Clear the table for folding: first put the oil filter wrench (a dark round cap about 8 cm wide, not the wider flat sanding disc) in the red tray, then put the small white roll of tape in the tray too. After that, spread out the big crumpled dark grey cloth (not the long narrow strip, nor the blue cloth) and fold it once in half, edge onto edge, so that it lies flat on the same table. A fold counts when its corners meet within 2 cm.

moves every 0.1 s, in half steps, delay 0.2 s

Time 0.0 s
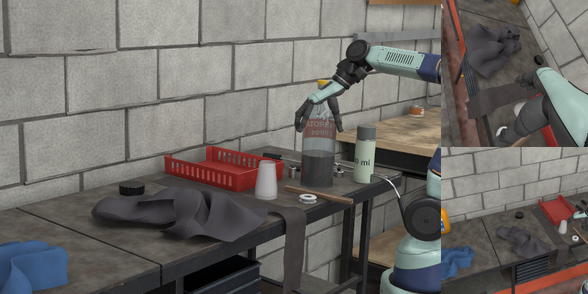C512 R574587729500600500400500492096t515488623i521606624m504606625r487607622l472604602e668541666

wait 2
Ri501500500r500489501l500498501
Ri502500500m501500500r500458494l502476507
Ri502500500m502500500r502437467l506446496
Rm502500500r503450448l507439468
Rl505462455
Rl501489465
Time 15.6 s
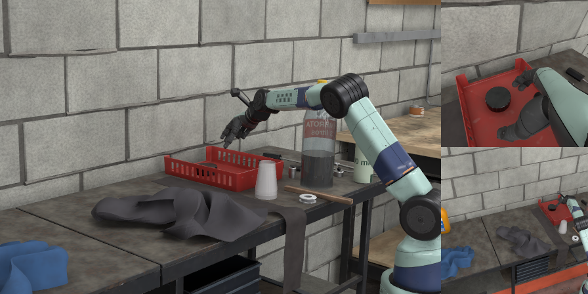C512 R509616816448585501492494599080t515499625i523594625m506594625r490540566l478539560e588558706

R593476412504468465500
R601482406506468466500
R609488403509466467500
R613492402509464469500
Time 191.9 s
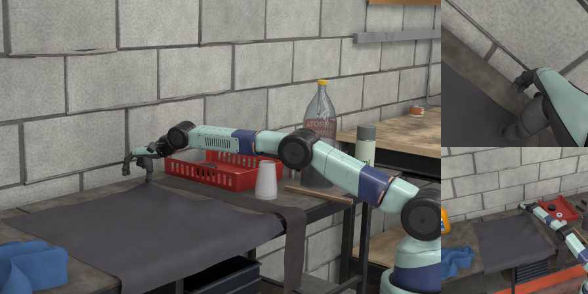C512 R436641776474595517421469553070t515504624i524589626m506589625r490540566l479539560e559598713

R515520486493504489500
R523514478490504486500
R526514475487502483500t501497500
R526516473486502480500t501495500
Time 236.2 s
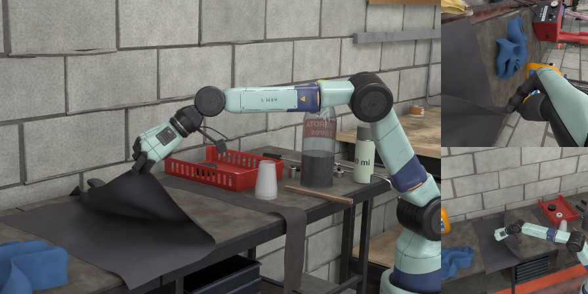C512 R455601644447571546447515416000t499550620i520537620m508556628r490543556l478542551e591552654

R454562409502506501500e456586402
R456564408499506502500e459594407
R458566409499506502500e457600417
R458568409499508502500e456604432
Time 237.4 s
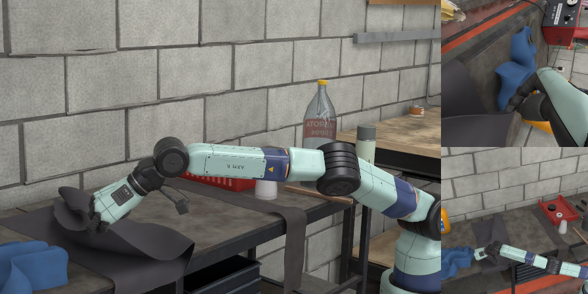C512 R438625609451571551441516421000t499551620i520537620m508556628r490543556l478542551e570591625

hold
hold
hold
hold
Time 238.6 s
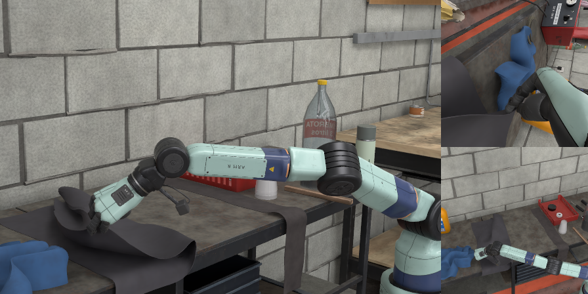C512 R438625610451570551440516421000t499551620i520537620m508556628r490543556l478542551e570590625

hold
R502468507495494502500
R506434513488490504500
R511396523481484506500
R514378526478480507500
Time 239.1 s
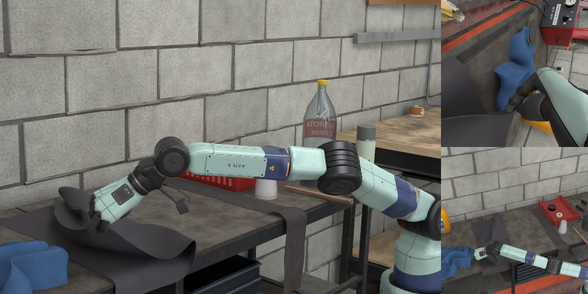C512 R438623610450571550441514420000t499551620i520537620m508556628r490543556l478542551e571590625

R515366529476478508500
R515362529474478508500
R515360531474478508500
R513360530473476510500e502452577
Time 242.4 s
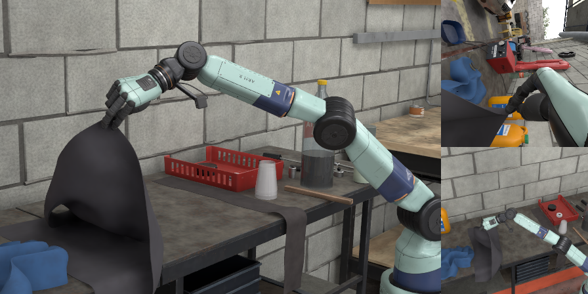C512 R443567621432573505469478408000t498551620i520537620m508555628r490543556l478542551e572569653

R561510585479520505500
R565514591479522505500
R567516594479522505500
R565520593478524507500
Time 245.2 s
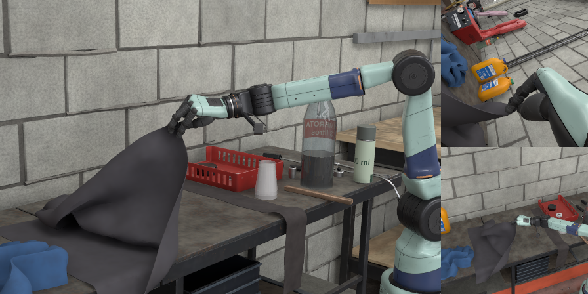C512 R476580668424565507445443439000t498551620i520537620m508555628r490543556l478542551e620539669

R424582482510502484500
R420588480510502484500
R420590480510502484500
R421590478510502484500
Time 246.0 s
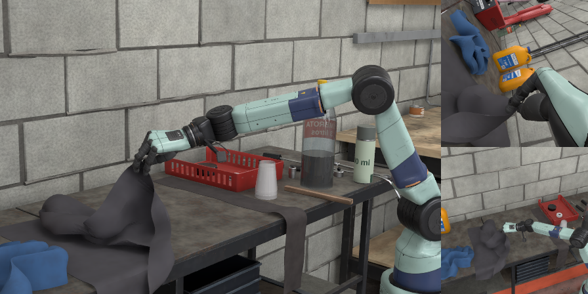C512 R453606662437576515435460435000t498551620i520537620m508555628r490543556l478542551e595549661

R435588475507504486500
R439588474507504486500
R441588475507504486500
R441590475507502486500
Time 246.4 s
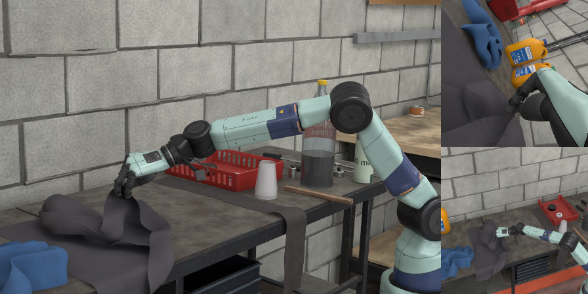C512 R443620659444581520431468435000t498551620i520537620m508555628r490543556l478542551e581559655

R443588476508502488500
R454578480506502489500
R469566485505502493500
R484554492
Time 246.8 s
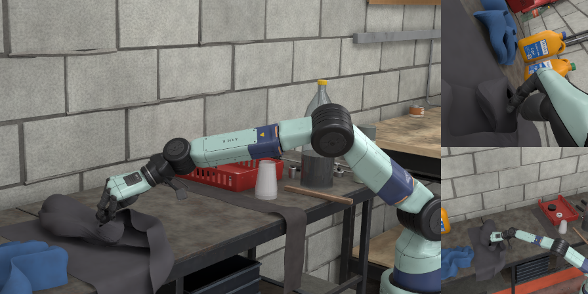C512 R433635655451584524428477435000t498551619i520537620m508555628r490543556l478542551e570572649

R491548495
R496544499
R500542500
R500530500i498494497
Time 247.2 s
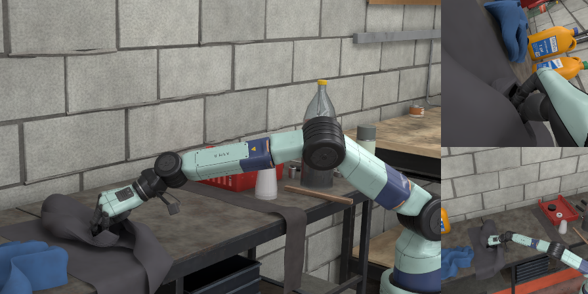C512 R430644654453585526427479435000t498551619i520536619m508555628r490543556l478542551e564581647

hold
hold
hold
hold
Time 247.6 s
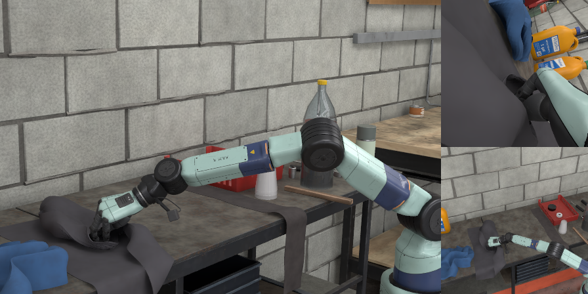C512 R430646654453584526427479435000t498552619i519535619m508555628r490543556l478542551e564581648

hold
hold
hold
hold
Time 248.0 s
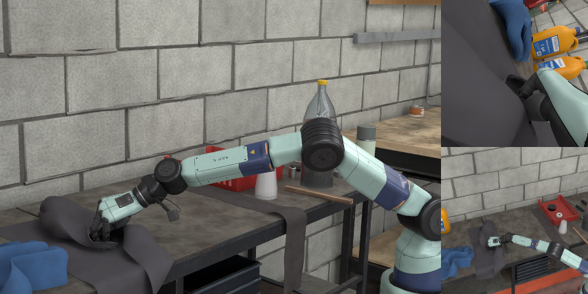C512 R430646654453584526427479435000t498552619i519535619m508555628r490543556l478542551e564581648

hold
hold
hold
R501512515
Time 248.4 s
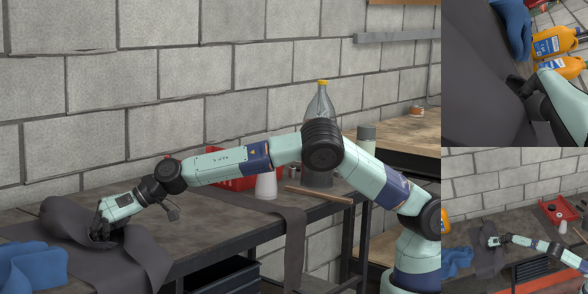C512 R430646654453584526427479435000t498552619i519535619m508555628r490543556l478542551e564581648

R499510532
R503510552
R506508566
R511508572
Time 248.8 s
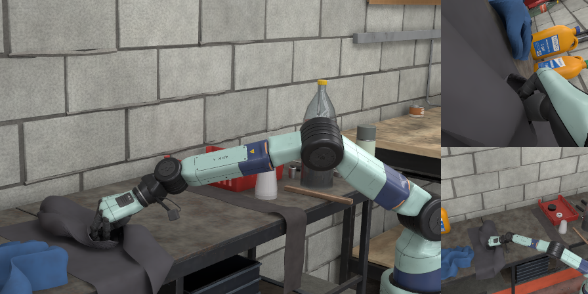C512 R430647656453584525427479435000t498552619i519535619m508555628r490543556l478542551e564581648

R513508577e499482546
R512508579e500484549
R515508577
R514508579
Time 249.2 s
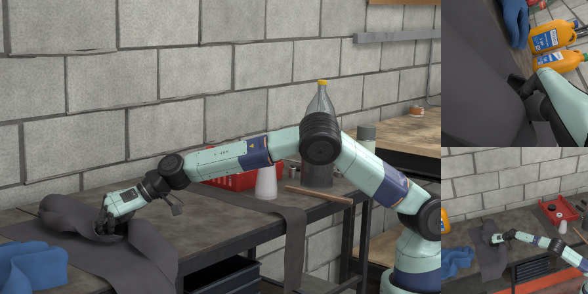C512 R432647667453585525427479435000t498552619i519535619m508555628r490543556l478542551e564578656

R515508577
R514508579
R515508577
R514508579
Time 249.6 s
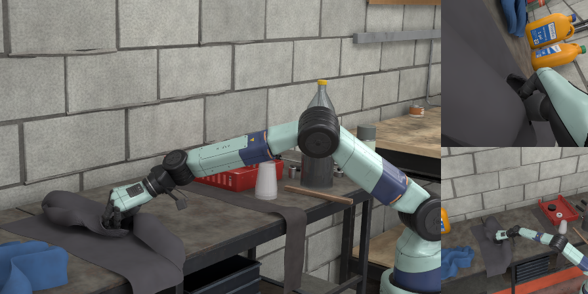C512 R434647678453585525427479435000t498552619i519535619m508555628r490543556l478542551e564576661

R515508577
R514508575
R514508569
R511508548
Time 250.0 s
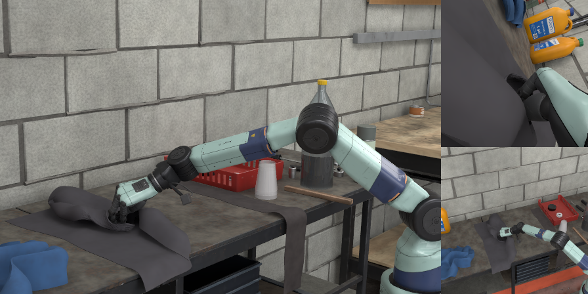C512 R436647689453584525427479435000t498552619i519535619m508555628r490543556l478542551e564575667

R506508530
hold
hold
hold
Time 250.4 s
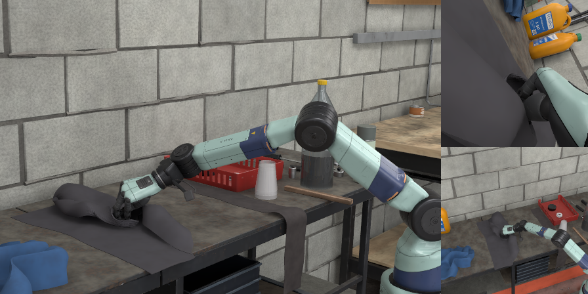C512 R438647696453585525427479435000t498552619i519535619m508555628r490543556l478542551e564574671

hold
R508484501
R513460498
R521436495
R525420494
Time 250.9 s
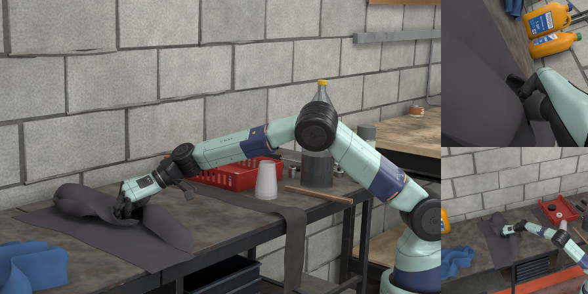C512 R438646696453585526427479435000t498552619i519536619m508555628r490543556l478542551e564574671

R538416494495500507500
R551414493490500516500
R568412494485500524500
R578410496482498528500
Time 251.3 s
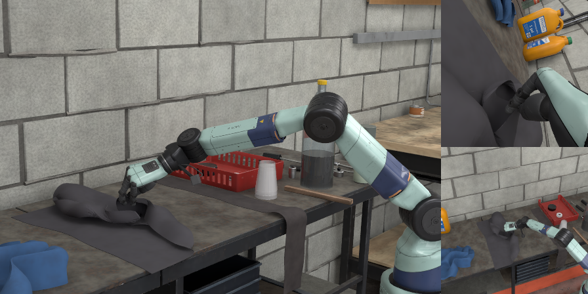C512 R443634695452584525427477435000t498552619i519535619m508555628r490543556l478542551e569568669

R586410496480498531500
R589410495480498531500
R591414496480500533500
R591416496480500531500
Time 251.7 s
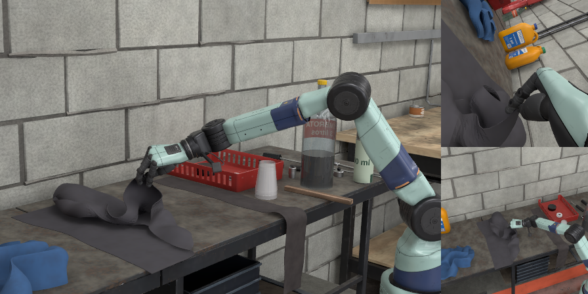C512 R456617694437576515434458438000t498552619i519535619m508555628r490543556l478542551e588552674

R595426495479498531500
R597434496480498531500
R600446499482500526500
R601456497485502518500
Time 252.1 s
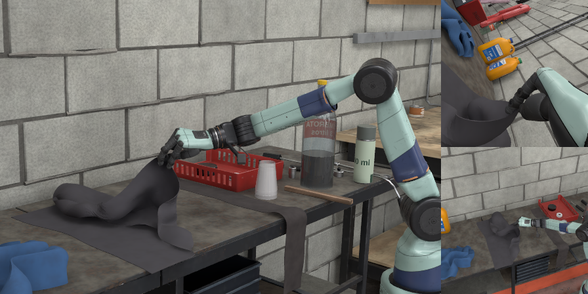C512 R469605693426567508442442443000t498552619i519535619m508555628r490543556l478542551e600545675

R604466499488504511500
R607476498488504509500
R611482499489506507500
R613488500489506507500
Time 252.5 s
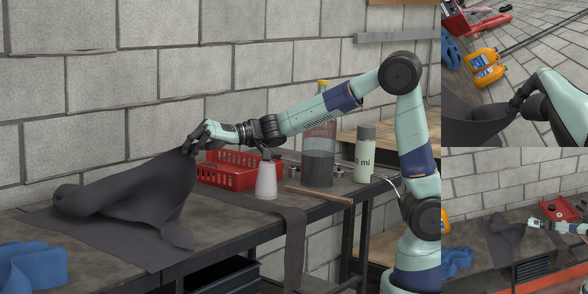C512 R487598693419558504448431450000t498552619i519535619m508555628r490543556l478542551e619539676

R614490500489506507500
R612492501489504507500
R599492501489504507500
R583494500
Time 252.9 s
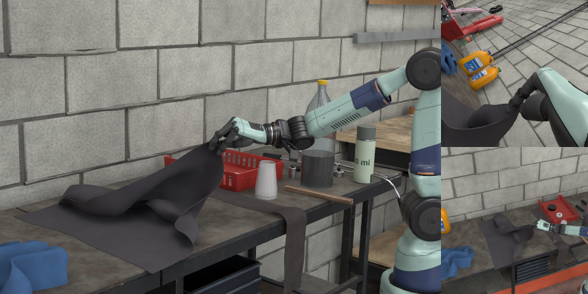C512 R506596692417555503450426455000t498552619i519535619m508555628r490543556l478542551e636536675

R554496498495502502500
hold
hold
hold
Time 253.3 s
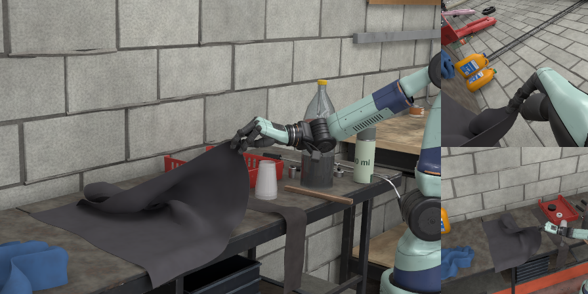C512 R516595692415553503451423459000t498552619i519535619m508555628r490543556l478542551e647537675

hold
hold
hold
hold
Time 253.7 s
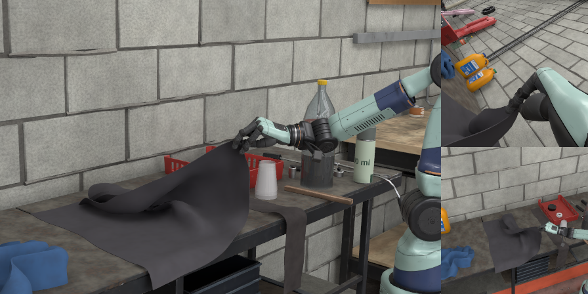C512 R516595692415553502450423459000t498552619i519535619m508555628r490543556l478542551e647537675

hold
hold
hold
hold
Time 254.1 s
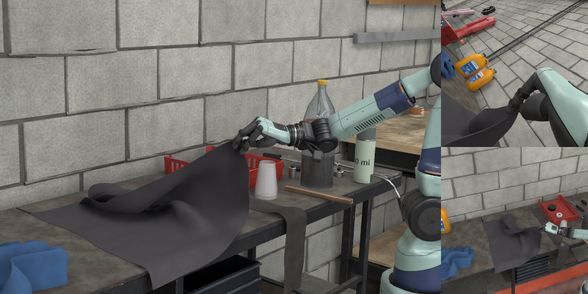C512 R516595692415553502450423459000t498552619i519535619m508555628r490543556l478542551e647537675

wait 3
Re505500510
hold
Re509500518
hold
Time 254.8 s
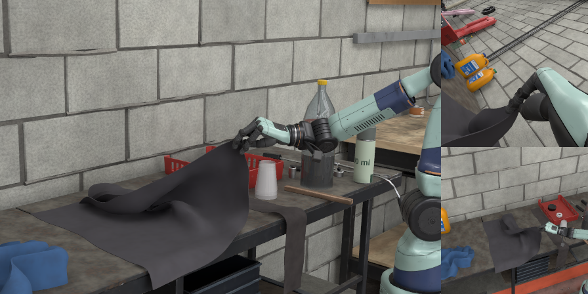C512 R516595692415553502450423459000t498552619i519535619m508555628r490543556l478542551e647537675

Re510502520
hold
Re510502525
Re512502527
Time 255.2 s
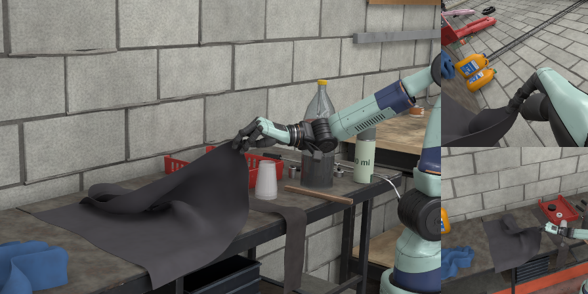C512 R516595692415553502451423459000t498552619i519535619m508555628r490543556l478542551e648537677

Re514504533
Re513504534
Re516506540
Re517508548
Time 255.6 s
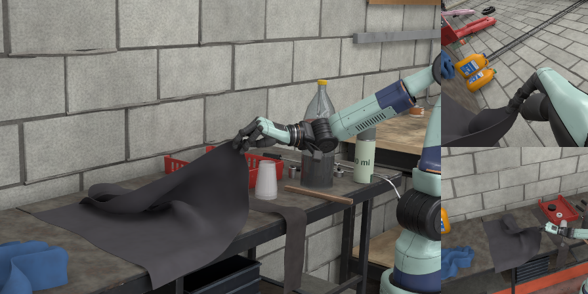C512 R516595692415553502451423459000t498552619i519535619m508555628r490543556l478542551e650537681

R502500501e520510558
Re522514569
Re525520579
Re524524587
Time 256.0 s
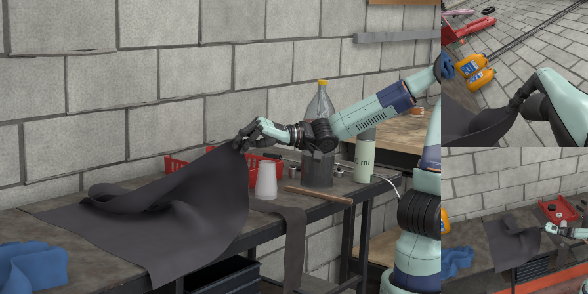C512 R516595692415553502451423459000t498552619i519535619m508555628r490543556l478542551e653539691

Re522530593
Re522534595
Re518538593
Re515540590
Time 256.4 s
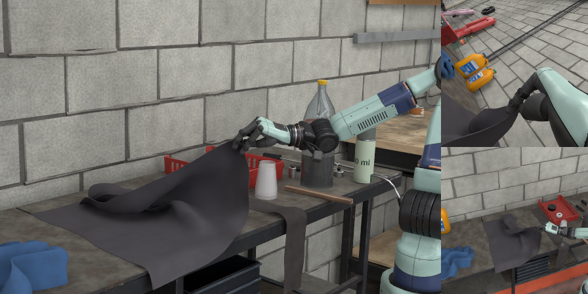C512 R516595692415553502451423459000t498552619i519535619m508555628r490543556l478542551e657543705

Re512542585
Re508544579
Re506544574
Re503542569
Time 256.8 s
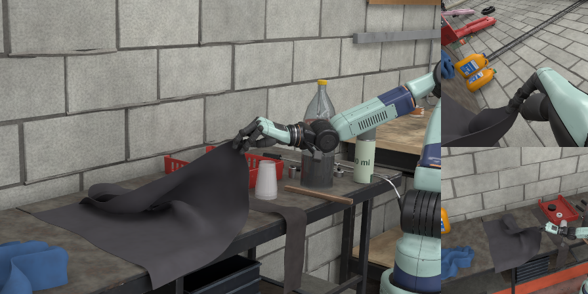C512 R516595692415553502451423459000t498552619i519535619m508555628r490543556l478542551e659548716

Re501542562
Re499540557
Re498540552
Re497538550
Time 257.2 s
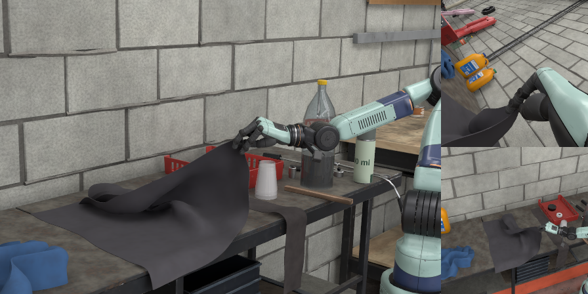C512 R516595692415553503450423459000t498552619i519535619m508555628r490543556l478542551e660556729

Re497538545
R495496490503500497500
R487488472512500489500e486470467
R478480450523500483500
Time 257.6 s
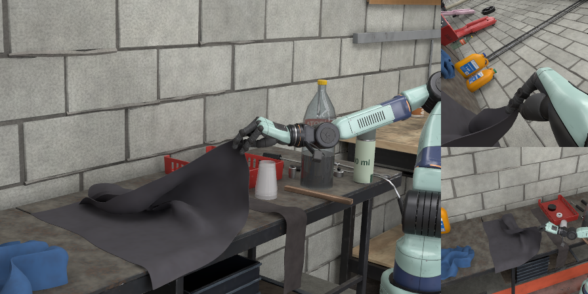C512 R517595692415553502451423459000t498552619i519535619m508555628r490543556l478542551e660561735

R471474432530500476500
R468472423533500473500
R465474418535500474500t521531484
R464482415535500472500
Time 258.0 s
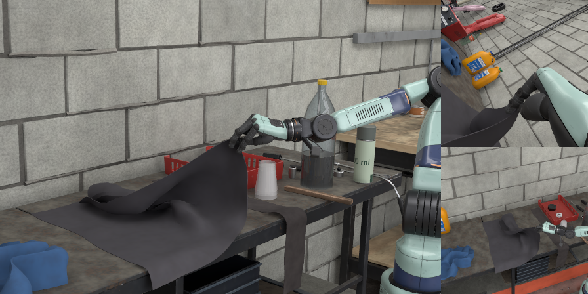C512 R514592686420559508445432452000t498552619i519535619m508555628r490543556l478542551e657553726

R460490414535500474500
R455502412533500473500
R452514409530500475500
R446524407530500475500
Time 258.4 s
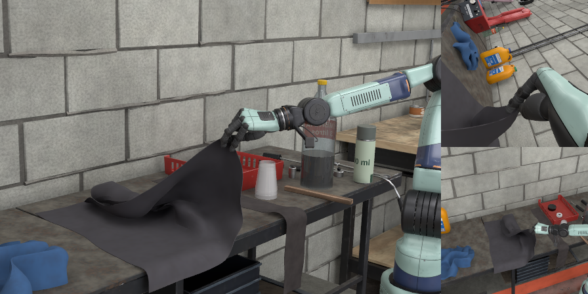C512 R508589674430568520436451440000t498553619i519536619m508555628r490543556l478542551e652541702

R444530406530500476500e430488331
R442536405531500479500
R442544405529500478500
R441554409529500478500
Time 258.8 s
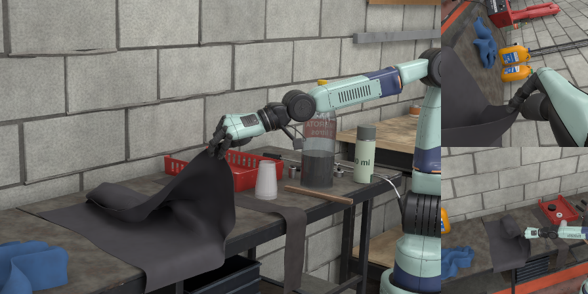C512 R500593660440573532430472434000t498553619i520536620m508555628r490543556l478542551e641536678

R444560412526500480500
R448566420523500483500
R451570428518500485500
R455574435515500488500
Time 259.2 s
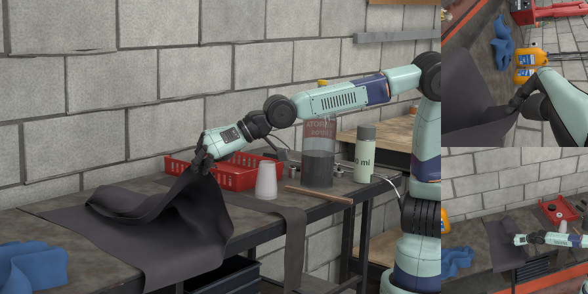C512 R492600645449574544428492431000t498553619i520536620m508555628r490543556l478542551e629540652

R457578440512500489500
R460582446512500491500
R462586446512498491500
R462582451512498491500
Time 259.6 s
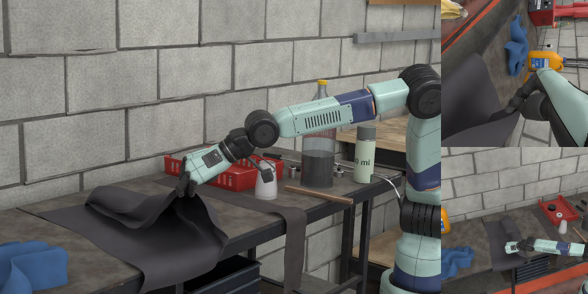C512 R483613634456573552428505431000t498553619i520536620m508555628r490543556l478542551e615549634

R467574454512500491500e453554441
R474558465508500494500e464546451
R485536478
hold
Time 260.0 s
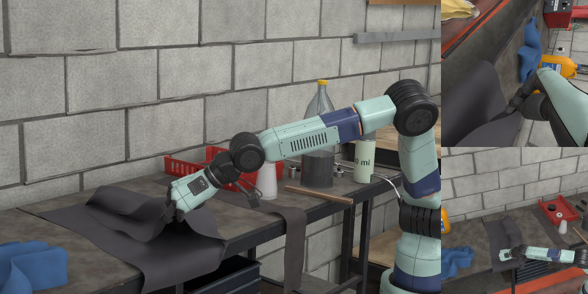C512 R478626626459571557428514432000t498553619i520536620m508555628r490543556l478542551e607558625

R497504497
hold
hold
hold
